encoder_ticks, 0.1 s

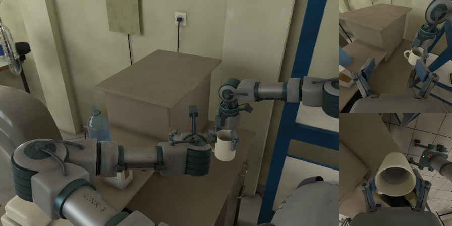R joints 100 19 -110 67 -76 78 -58, 599 -116 269, 0 -1 -100, -97 -23 0, 78. L joints 102 42 -105 137 18 -71 96, 499 59 414, 88 -32 -35, -34 -94 0, 96. Torso joints 454. Base. Camera -142 321 901, 82 -24 -51, -29 -96 -1
3181,2262,799,2815,1185,2939,1393,78,3208,2526,853,3608,2254,1235,3136,96,454,0,0,2048

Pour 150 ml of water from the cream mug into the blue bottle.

3226,2269,821,2830,1207,2988,1400,68,3209,2525,853,3609,2255,1234,3136,96,454,0,0,2048
